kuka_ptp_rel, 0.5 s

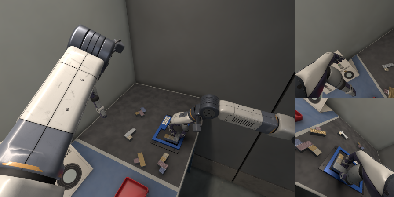R joints -18 19 0 119 12 -64 11, 412 -274 902, 0 0 -100, 100 0 0, 16, tips 15 31 124, 24 62 125, 7 62 125, -10 42 56, -22 42 51. L joints 77 12 -70 87 41 -92 65, 625 -21 1190, 0 0 -100, -100 0 0, 96, tips 15 12 123, 21 -106 124, 4 -106 125, -13 -107 122, -28 -104 102. Torso joints 870. Base. Camera 290 195 1481, 40 -69 -60, -89 -46 -6

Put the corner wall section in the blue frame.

R: PTP_REL {A1 -0.78, A2 0.25, A3 0.19, A4 -1.98, A5 1.53, A6 3.46, A7 -0.81}
R: GRIP(0.9)
L: PTP_REL {A1 -0.01, A2 0.05, A3 0.01, A4 0.02, A5 0.01, A6 0.02, A7 -0.02}
